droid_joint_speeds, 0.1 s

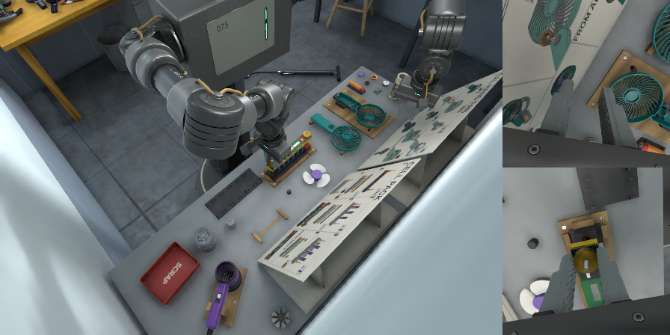R joints 105 7 -118 128 -61 -4 110, 367 -87 94, 0 0 -100, -99 -11 0, 23. L joints 113 42 -127 105 -65 11 83, 513 339 142, 0 0 -100, -92 -39 0, 28. Torso joints 729. Base. Camera 783 -410 924, -45 27 -85, 59 80 -6

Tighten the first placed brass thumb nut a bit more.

[0.00, 0.00, 0.00, 0.01, 0.00, -0.01, -0.01, 0.65, 0.00, 0.00, 0.00, 0.00, 0.00, 0.00, 0.00, 0.75, 0.000, 0.000, 0.000, 0.00]
